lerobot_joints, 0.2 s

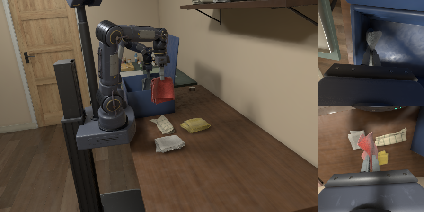R joints -19 8 16 102 -19 82 -141, 346 -104 351, 0 0 -100, -1 100 0, 8. L joints 63 33 14 66 -28 62 -39, 343 688 165, -1 13 -99, 8 -99 -13, 8. Torso joints 547. Base. Camera 151 -1559 711, 11 94 -33, 99 -14 -8
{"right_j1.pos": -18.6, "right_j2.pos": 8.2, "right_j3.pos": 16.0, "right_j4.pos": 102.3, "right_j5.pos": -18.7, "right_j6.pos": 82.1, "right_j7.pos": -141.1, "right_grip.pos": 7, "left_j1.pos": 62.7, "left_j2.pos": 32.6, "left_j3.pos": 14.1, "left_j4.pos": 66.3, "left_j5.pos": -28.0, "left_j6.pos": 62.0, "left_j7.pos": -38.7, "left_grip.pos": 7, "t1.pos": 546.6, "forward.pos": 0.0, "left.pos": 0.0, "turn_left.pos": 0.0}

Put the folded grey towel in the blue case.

{"right_j1.pos": -18.6, "right_j2.pos": 8.2, "right_j3.pos": 16.0, "right_j4.pos": 102.3, "right_j5.pos": -18.7, "right_j6.pos": 82.1, "right_j7.pos": -141.3, "right_grip.pos": 5, "left_j1.pos": 60.9, "left_j2.pos": 30.9, "left_j3.pos": 12.4, "left_j4.pos": 71.9, "left_j5.pos": -31.2, "left_j6.pos": 56.6, "left_j7.pos": -34.3, "left_grip.pos": 5, "t1.pos": 546.6, "forward.pos": 0.0, "left.pos": 0.0, "turn_left.pos": 0.0}
